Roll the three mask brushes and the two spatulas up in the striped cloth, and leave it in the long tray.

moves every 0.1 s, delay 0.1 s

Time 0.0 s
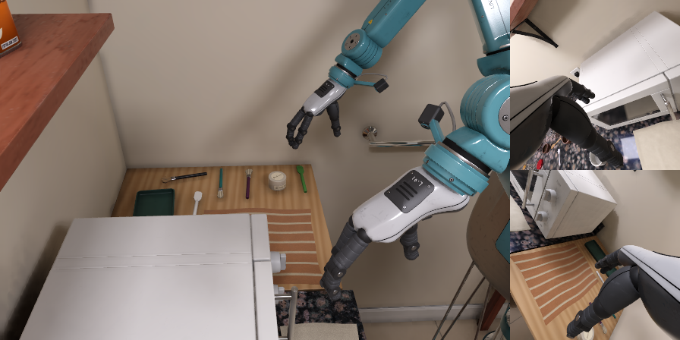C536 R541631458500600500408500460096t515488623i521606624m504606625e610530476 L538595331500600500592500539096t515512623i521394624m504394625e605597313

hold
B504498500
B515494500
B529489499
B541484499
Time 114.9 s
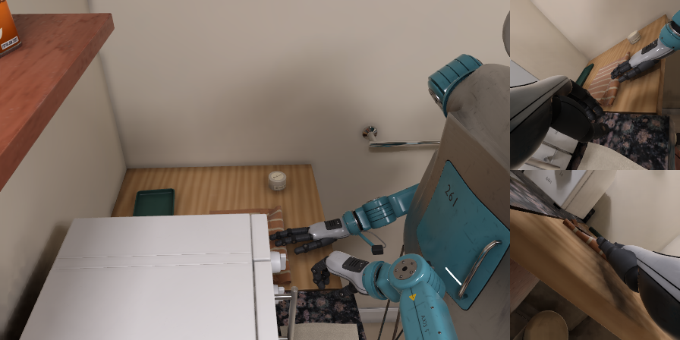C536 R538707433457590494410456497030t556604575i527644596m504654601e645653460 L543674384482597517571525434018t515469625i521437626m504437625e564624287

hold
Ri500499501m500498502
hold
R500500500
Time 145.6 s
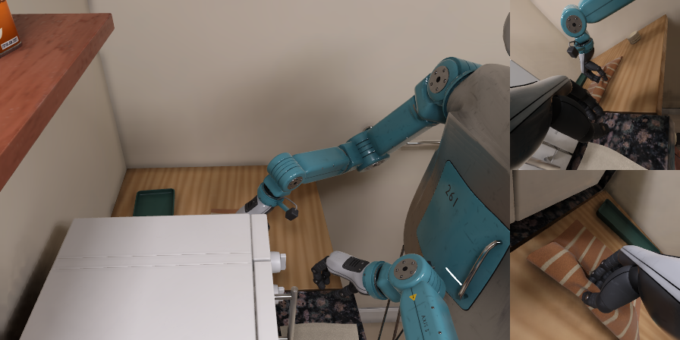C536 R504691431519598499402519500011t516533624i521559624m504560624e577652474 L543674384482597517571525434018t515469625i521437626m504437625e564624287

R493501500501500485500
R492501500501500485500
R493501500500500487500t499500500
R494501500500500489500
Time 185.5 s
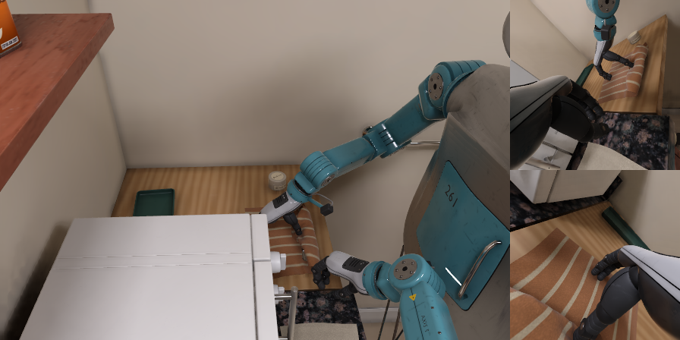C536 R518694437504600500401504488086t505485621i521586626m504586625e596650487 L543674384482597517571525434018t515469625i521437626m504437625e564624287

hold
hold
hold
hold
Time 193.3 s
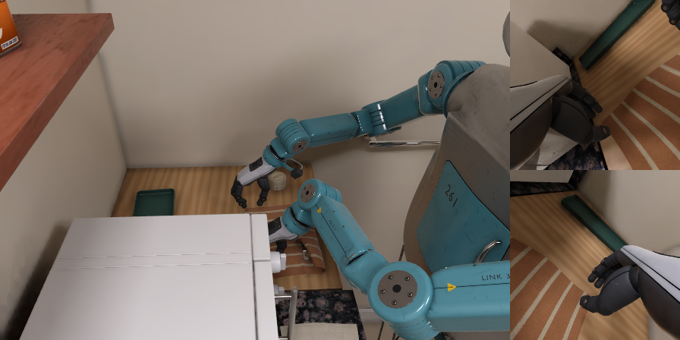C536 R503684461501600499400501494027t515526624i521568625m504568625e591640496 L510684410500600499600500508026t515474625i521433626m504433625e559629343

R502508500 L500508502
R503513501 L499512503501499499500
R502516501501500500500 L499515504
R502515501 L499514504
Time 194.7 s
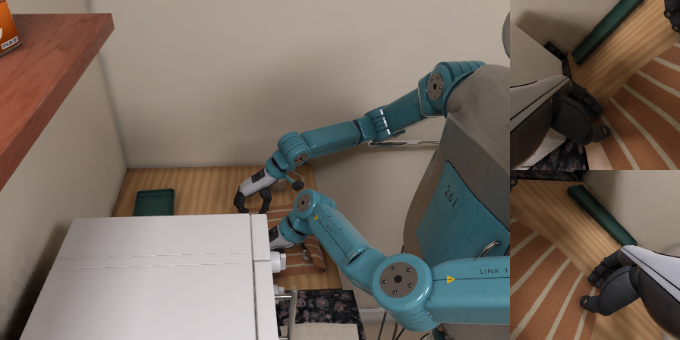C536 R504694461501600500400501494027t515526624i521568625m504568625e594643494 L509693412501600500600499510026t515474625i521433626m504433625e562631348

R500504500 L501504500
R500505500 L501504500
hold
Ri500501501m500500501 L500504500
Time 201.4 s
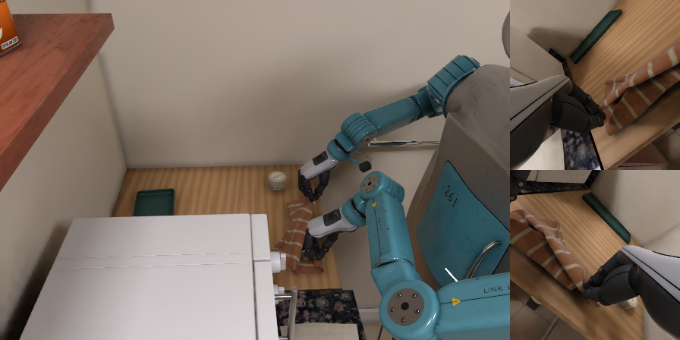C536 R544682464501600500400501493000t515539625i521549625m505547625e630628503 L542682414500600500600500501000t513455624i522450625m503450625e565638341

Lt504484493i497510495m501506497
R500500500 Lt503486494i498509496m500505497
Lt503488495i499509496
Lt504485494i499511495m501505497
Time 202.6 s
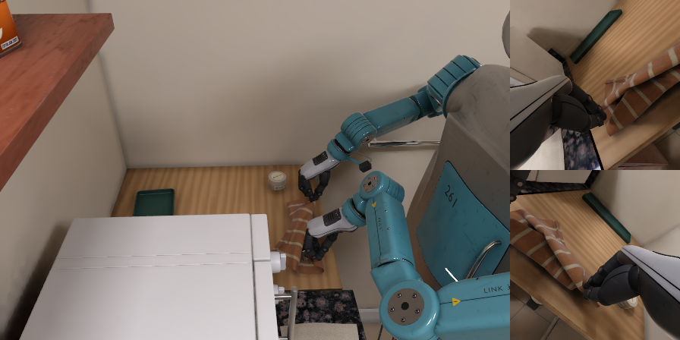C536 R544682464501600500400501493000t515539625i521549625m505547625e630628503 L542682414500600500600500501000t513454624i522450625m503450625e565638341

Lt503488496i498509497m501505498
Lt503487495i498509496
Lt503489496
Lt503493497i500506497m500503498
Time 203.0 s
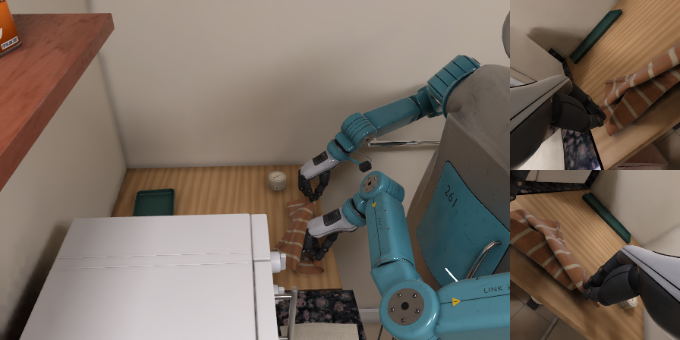C536 R544682464501600500400501493000t515539625i521549625m505547625e630628503 L542682414500600500600500501000t513455624i521450625m504449626e565638341

Lt504490496i500508497m501504498
Lt504487495i499509496m501505497
Lt504483493i498512495m501506497
Lt504484494
hold
Lt504486495i499510496
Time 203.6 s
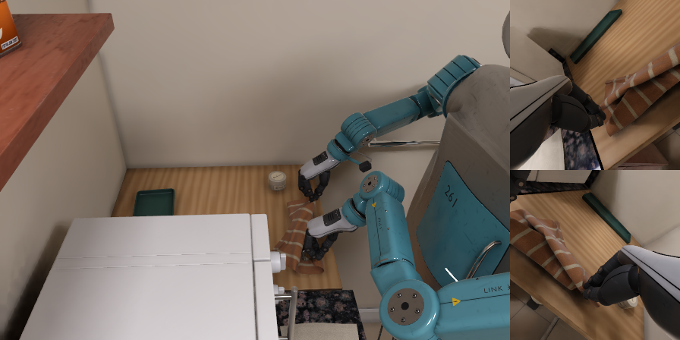C536 R544682464501600500400501493000t515539625i521549625m505547625e630628503 L542682414500600500600500501000t513454623i521450625m504449625e565638341

Lt503489495i499509496m500505497
Lt503490496i499508497m500504498
hold
Lt504486494i498511495m501506497
Lt503487495i498510496m501505497
Li499510496
Lt504485494i500511495m500506497
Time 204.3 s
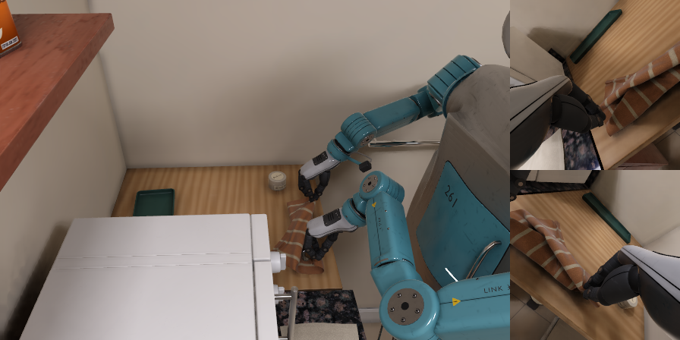C536 R544682464501600500400501493000t515539625i521549625m505547625e630628503 L542682414500600500600500501000t513454623i520449626m505449626e565638341

Li499511495
Lt504486494
L498499500500501500500t503491496i498506497m500503498
L494497501500503500500t503505500i500494500m500493500
L489496502500506500500t503520501i501483500m500484500
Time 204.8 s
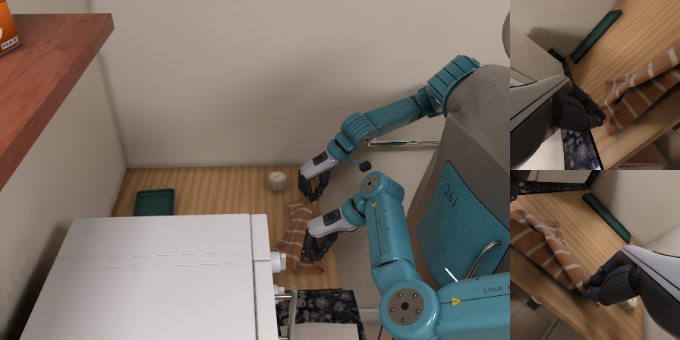C536 R544682464501600500400501493000t515539625i521549625m505547625e630628503 L542682415500600500600500500000t512454623i521450625m504449626e565638341

L485495503500509500500t502524502i500485500m500479502
L480494504500512500500t501519501i500484500m500486500
L476494506500514500500
L475497506500515500500
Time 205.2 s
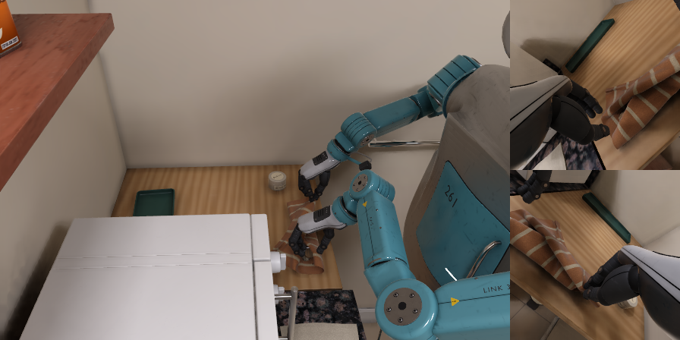C536 R544682464501600500400501493000t515539625i521549625m505547625e630628503 L536680416500600500599500488029t515475625i521433625m504430626e562635340

L477501506500516500500
L478505506500517500500
L478508506501516499500
L480510505501515499500
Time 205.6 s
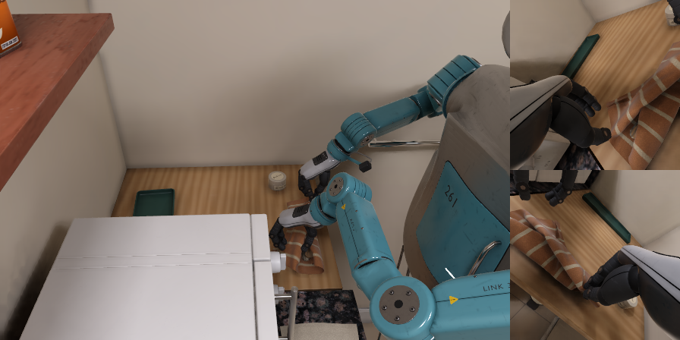C536 R544682464501600500400501493000t515539625i521549625m505547625e630628503 L526680419500600499594499465034t515478624i521428625m504429625e559631338

L482509504501513500500e496493499
L486506503500510501500
L490504503500507500500
L494503503501504500500
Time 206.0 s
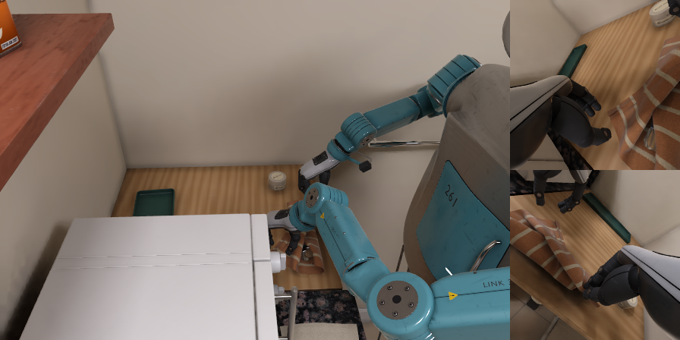C536 R544682464501600500400501493000t515539625i521549625m505547625e630628503 L518684421501600499585499448034t515478624i521428625m504429625e557628338

hold
hold
L500500500500500500500t500499500m500501500
L501502501500501500500
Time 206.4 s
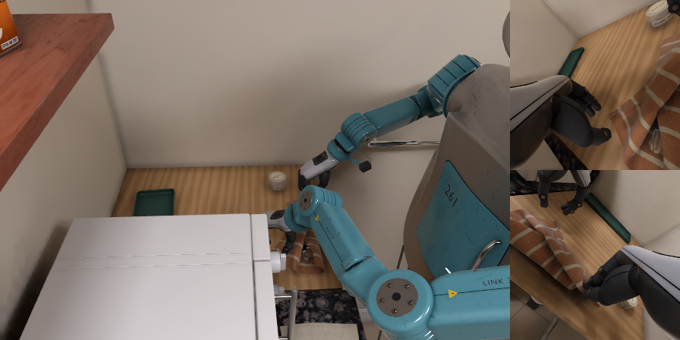C536 R544682464501600500400501493000t515539625i521549625m505547625e630628503 L516684421501600500583499445034t515478624i521428625m504429625e557628338

L502504503500502500500t500494500i500502500m500502500
L504508506499503500500t500498500i500501500m500502500
L505510508499505500500t500498500i500501500
L505511508500505500500t501493498i500505499m500503499
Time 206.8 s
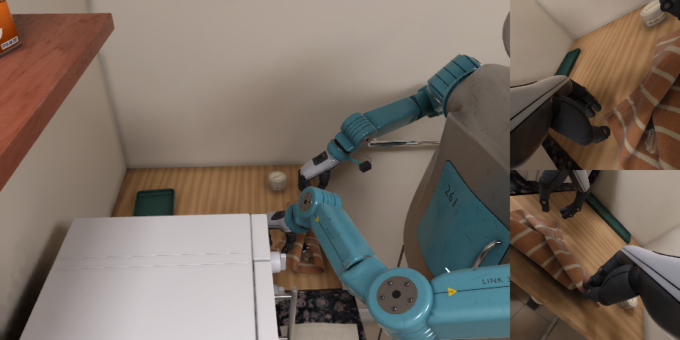C536 R544682464501600500400501493000t515539625i521549625m505547625e630628503 L517687423501600499581499442029t515474624i521429625m504431625e558628339

L504512506500503500500t500499500i500499500m500501500
L503512504500502500500t500502500i500501500
L502510502i500500501
L501507500m500499500
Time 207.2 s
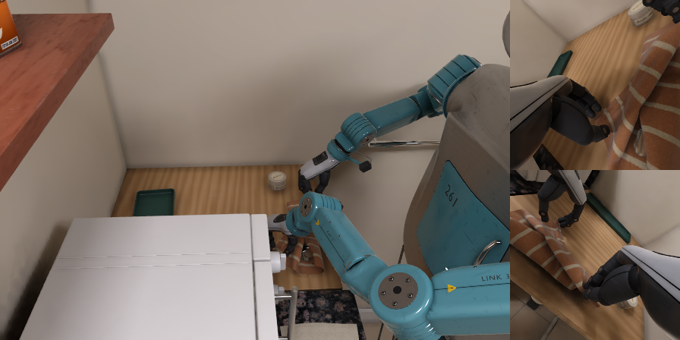C536 R544682464501600500400501493000t515539625i521549625m505547625e630628503 L519691425501600499578499438027t515473624i521430625m504432625e560630342

L500505500
L499503500
L500501500
hold
Li500499500
hold
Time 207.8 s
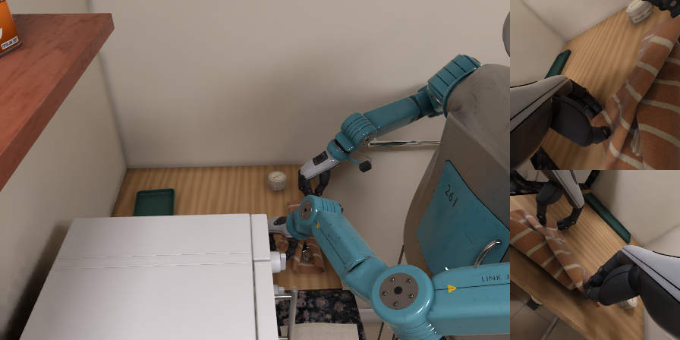C536 R544682464501600500400501493000t515539625i521549625m505547625e630628503 L519693425500600499578499438029t515475624i521432625m504431625e560631343

hold
L500501500
L500502500
hold
L500503500
hold
Li501499500
hold
Li501498500
Lm501500501
Lt500499500i499500500
Lt500494499i499503500m500501500
Lt501490498i499506499m500502499
Lm500502499
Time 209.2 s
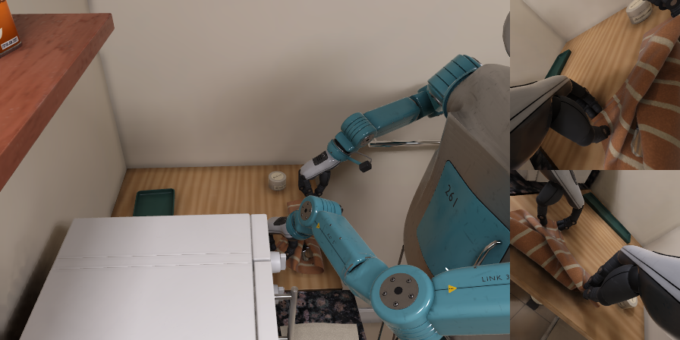C536 R544682464501600500400501493000t515539625i521549625m505547625e630628503 L519693426500600499578499438024t515472624i521433625m504432625e560631343

Lt500497500i500503500m500502500
hold
Lt499503501i500499501
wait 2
Lt500502501
Li501498501
hold
L500502499
Li500499500
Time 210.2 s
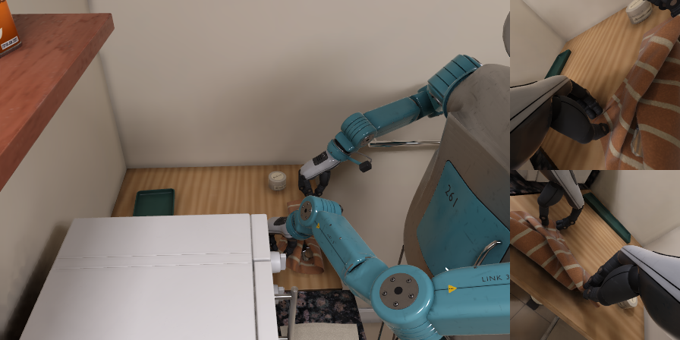C536 R544682464501600500400501493000t515539625i521549625m505547625e630628503 L519693425500600499578499438019t515470624i521437625m504435625e560631343

Lm500501500
Lm500501501
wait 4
Lt500499499
Lt500495499i500503500m500501500
Lt501491498i500505499m500503499
hold
Li500503499
L500502500t500497499i500502500m500502500
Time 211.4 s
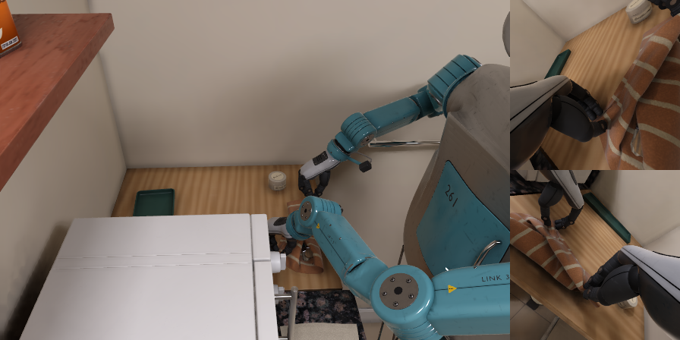C536 R544682464501600500400501493000t515539625i521549625m505547625e630628503 L519694425500600499578499438008t516463623i521441624m504439624e560631343

L500503500
Li500502500
Lt500498500m500501500
hold
Li500501500
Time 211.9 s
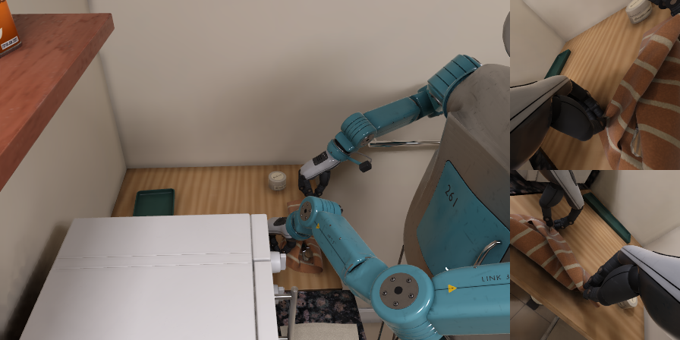C536 R544682464501600500400501493000t515539625i521549625m505547625e630628503 L519694426500600499578499438002t516460622i521444623m504441624e561631343

Lt500498500i500501500m500501501
hold
Li500501500
Lt500498499i500502500m500501500
hold
Lt500497499
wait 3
Li500502499m500501500
L500500500500500500500t500493498i500505499m500502500
L500500499500499500500t501487495i499509497m500504499
L500499498t501487495
L501497498500498500500t502486495i499510496m500504499
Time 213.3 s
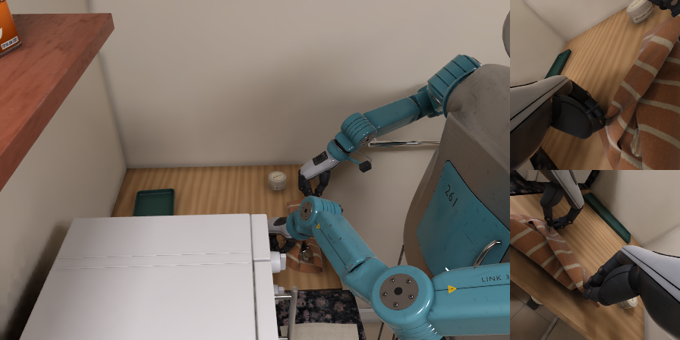C536 R544682464501600500400501493000t515539625i521549625m505547625e630628503 L519693425500600499579499438000t515458622i521445624m504446624e561631343

L501493498500497500500i500511496m500503499
L502490498500496500500
L503490497500495500500t502486494i499512495m500504498
L504491496500494500500
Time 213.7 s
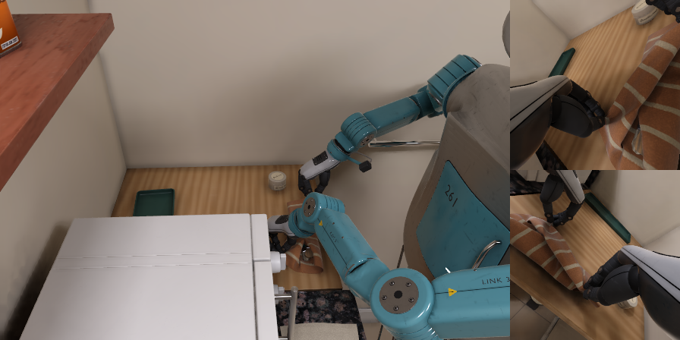C536 R544682464501600500400501493000t515539625i521549625m505547625e630628503 L520690424500600499582499442000t515456622i522445625m504446624e560631341

L506493495500492500500i499512495
L506493494500492500500
L506493494500492500500
L507492495500493500500
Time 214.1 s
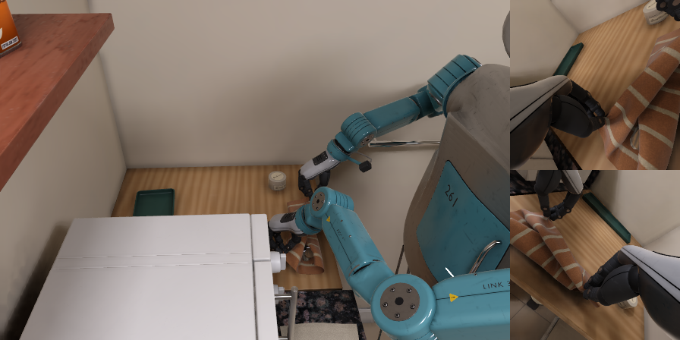C536 R544682464501600500400501493000t515539625i521549625m505547625e630628503 L522687422500600500587500452000t515456622i522445625m504447623e560632339

L507493495500493500500
L505494496500494500500
L502496497500496500500
hold
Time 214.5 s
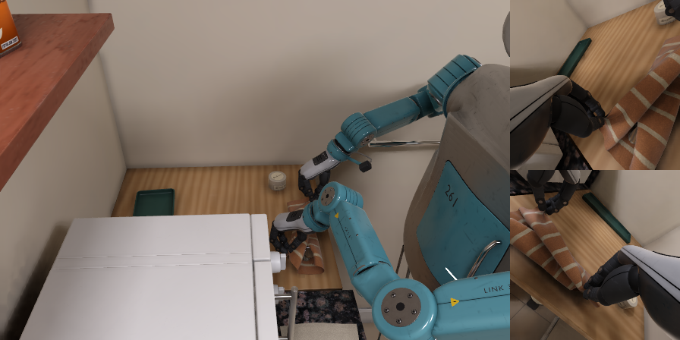C536 R544682464501600500400501493000t515539625i521549625m505547625e630628503 L524684420500600500592500460000t515456622i522445625m504447623e560633338

hold
hold
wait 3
L501499499500499500500
L502497499500498500500
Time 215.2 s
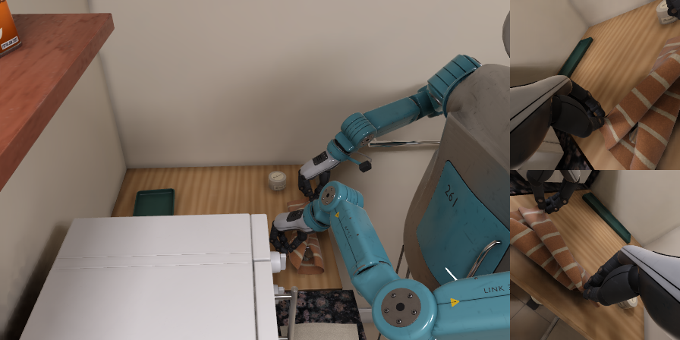C536 R544682464501600500400501493000t515539625i521549625m505547625e630628503 L524684420500600500592500461000t515456622i522445624m504447623e560633338

L502495498500496500500
L502493497499495500500
L503492495499493500500
L503490495500492500500
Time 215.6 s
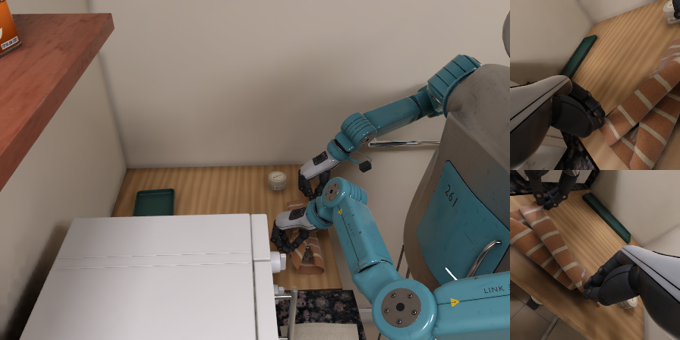C536 R544682464501600500400501493000t515539625i521549625m505547625e630628503 L525682419500600499594500466000t515456622i522445624m504447623e560633338

L505490495500492500500e499498501
L506491496500491500500e499497502
L508492496500491500500
L509493495499492500500
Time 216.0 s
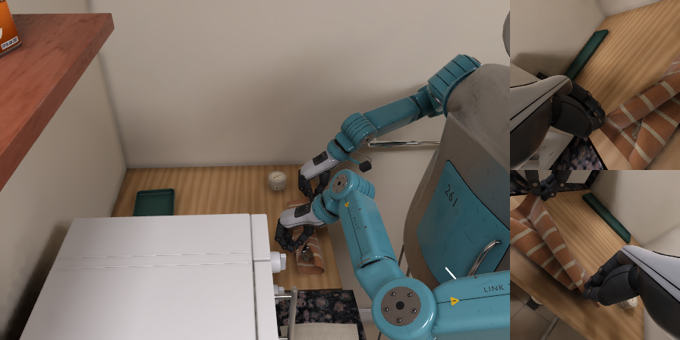C536 R544682464501600500400501493000t515539625i521549625m505547625e630628503 L528677417500600500598500479000t515456622i522445624m504447623e560632338

L510494495499493500500
L511495495500494500500
L511497496500494500500
L511499497499494500500
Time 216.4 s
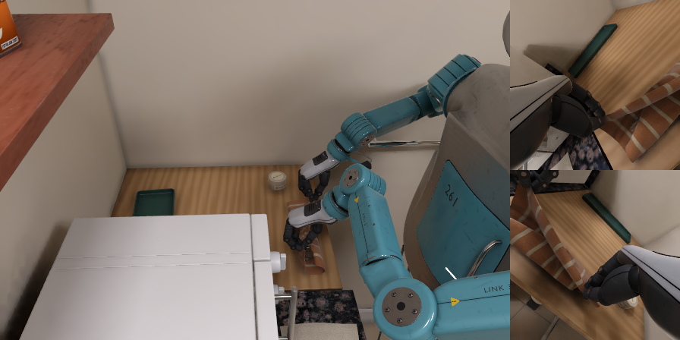C536 R544682464501600500400501493000t515539625i521549625m505547625e630628503 L532675415500600500599500489000t515456622i522445624m504447623e561633339

L511501497499495500500
L512502497500495500500
L511504496500496500500
L511506497
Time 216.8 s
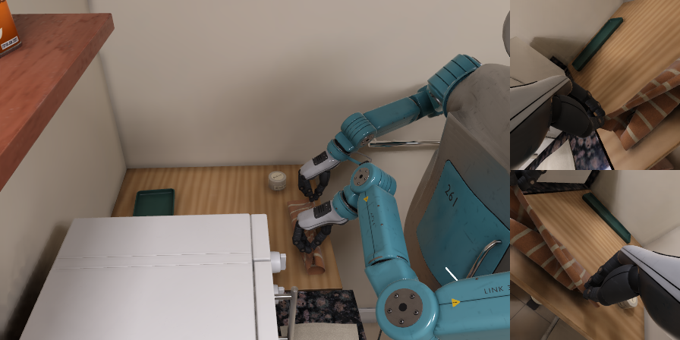C536 R544682464501600500400501493000t515539625i521549625m505547625e630628503 L537676413500600500600500497000t515456622i522445624m504447623e563635340

L511507498499498500500
L510507499
L509506500500498500500
L508505499
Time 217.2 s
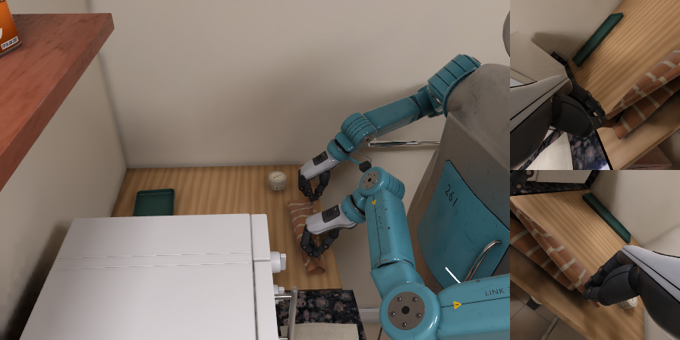C536 R544682464501600500400501493000t515539625i521549625m505547625e630628503 L541678413500600499600500499000t515456622i522445624m504447623e565638340

L506503500500499500500
L503502500
hold
L501501500
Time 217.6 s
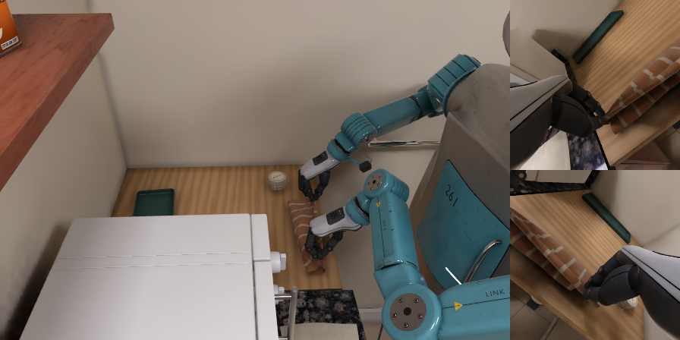C536 R544682464501600500400501493000t515539625i521549625m505547625e630628503 L543680413500600499600500501000t515456622i522445624m504447623e566639340

hold
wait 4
R502501501 L500501500
R504501501 L501502500
R506502501500500501500 L503504501
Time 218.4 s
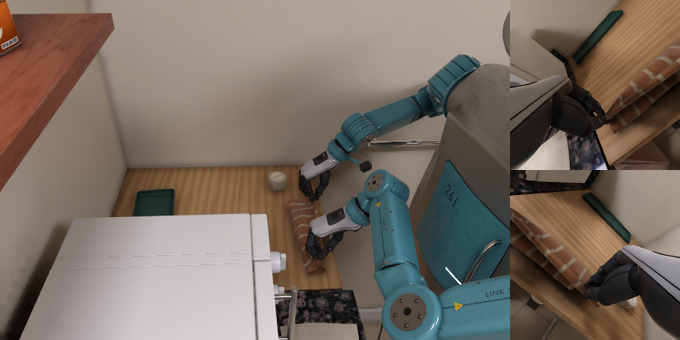C536 R544683465502600500400501493000t515539625i521549625m505547625e631628503 L544680413500600499600500501000t515456622i522445624m504447623e566639340

R507503501 L505505501
R508504501 L505506500501499499500
R507504500 L504506500
R507504500500500501500 L504506500
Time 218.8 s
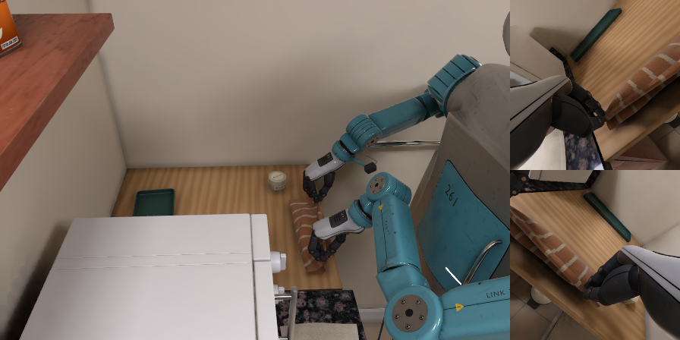C536 R548684465501600500400501493000t515539625i521549625m505547625e635627502 L546682413500600500600500501000t515456622i522445624m504447623e568641341

R506505500 L504506501
R506506500500500501500 L504506501e507507501
R505507499 L503506501e508509500
R504507500500500501500 L503506500
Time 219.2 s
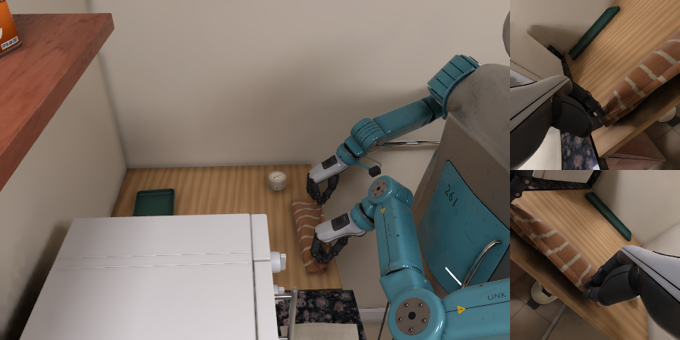C536 R550686465499600500400499493000t515539625i521549625m505547625e638628500 L547685414501600500600499501000t515456622i522445624m504447623e569642341

R504507500500500502500 L502506500
R504506500 L502505500
R503505499 L501505500
R501504500 L501504500
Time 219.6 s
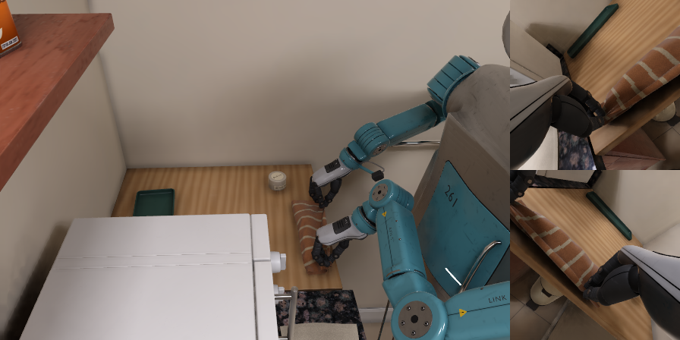C536 R551689465497600500400497493000t515539625i521549625m505547625e642628498 L548687414500600500600500501000t515456622i522445624m504447623e571644341

R500503500499500501500 Le506505499
L501501500
hold
hold
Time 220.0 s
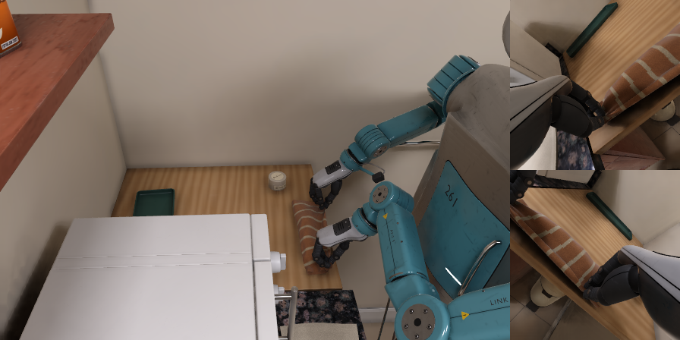C536 R552690464496600499400496493000t515539625i521549625m505547625e642628497 L548688413500600500600500501000t515456622i522445624m504447623e573646341

hold
Le494495499
Le484485499
Le477477501
Le476473502
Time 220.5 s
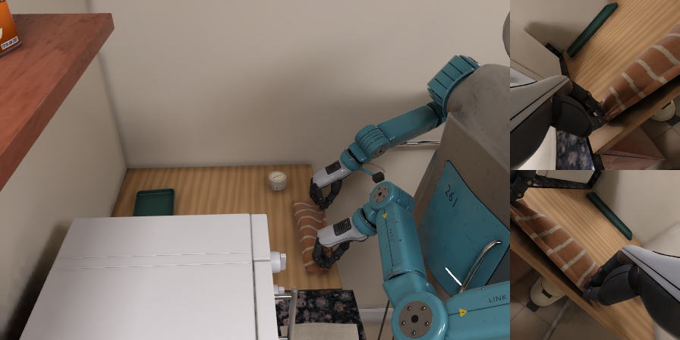C536 R552690464496600499400496493000t515539625i521549625m505547625e642628497 L548688413500600500600500501000t515456622i522445624m504447623e570643341

L500500500500500500500e478472504
Le480470506
R501501500t502525489i498484492m500493496 Lt502488495i498510496m500503499e484474506
Rt501513494i499495497m499503499 L500500500t501498498i498502498m500497500
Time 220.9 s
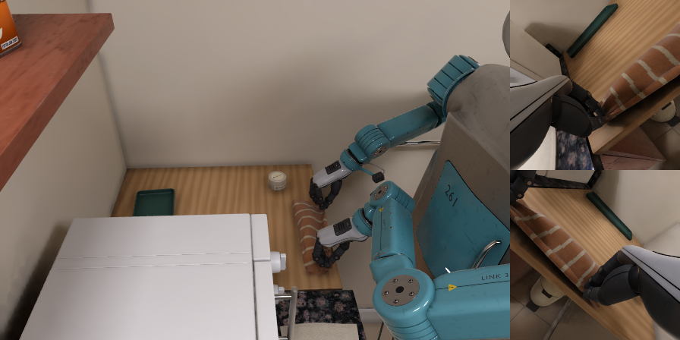C536 R552690464496600499400496493000t515539625i521549625m505547625e642628497 L548688414500600500600500501000t515456622i522445624m504447623e561631342

R501501500t500494499i500512501m499518501 L501501500t501513502i499490501m500487502
R502501500t500483500i500516500m500522501 L502501500t501522503i500484501m500483502
R503501500t500480500i500520499m500517500 L503500499t501523503i500484501m500485501
R503499500t500486501i500515500m500511500 L504498500t500513501i500491500m500493500
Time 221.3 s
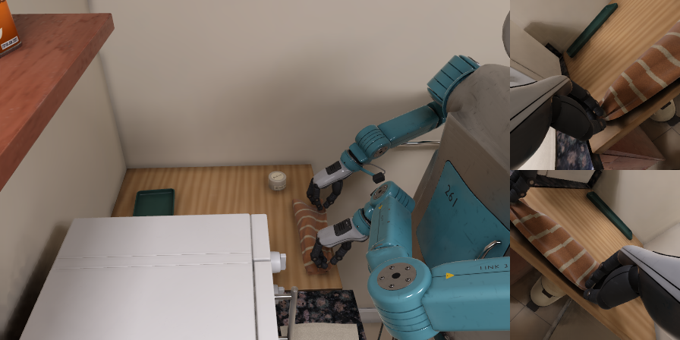C536 R552690464496600499400496493010t515535624i521558626m504561626e643628497 L549688413500600500600500501014t515466623i521437625m504436625e559628343

R503496500t500495500i500507500m500505500 L504496500
R502494500 L503494499
R501494499 L502493498
R500493498501500499500 L501493498
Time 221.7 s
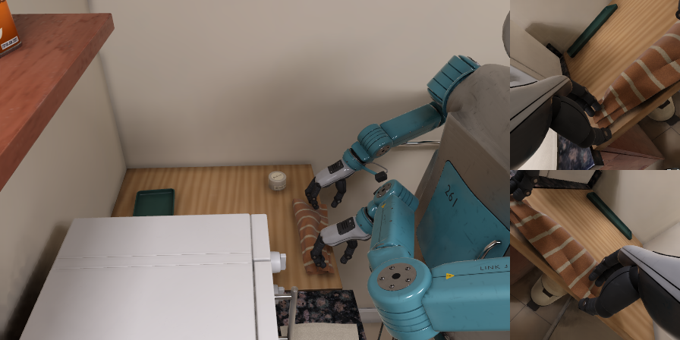C536 R553689465496600499400496493035t515521624i521572625m504572625e644627497 L550687413500600500600500501035t515478624i521428625m504429625e559628343

R499493498 L501494499
R498493498500501499500
R499495498500501499500 L500499500
R499497498500500499500
